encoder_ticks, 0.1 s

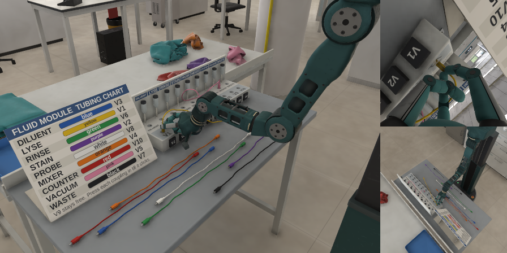R joints -10 12 84 -1 -69 -9, 623 104 961, 89 24 -40, 35 21 91, 15, tips 0 29 105, 10 6 149, -6 3 148. Torso joints 815. Base. Camera -168 782 1625, 59 -60 -54, -72 -69 0
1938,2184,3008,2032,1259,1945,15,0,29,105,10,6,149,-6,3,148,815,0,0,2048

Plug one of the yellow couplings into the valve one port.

1937,2183,3022,2029,1244,1946,0,0,29,105,0,0,143,7,-4,140,814,0,0,2048
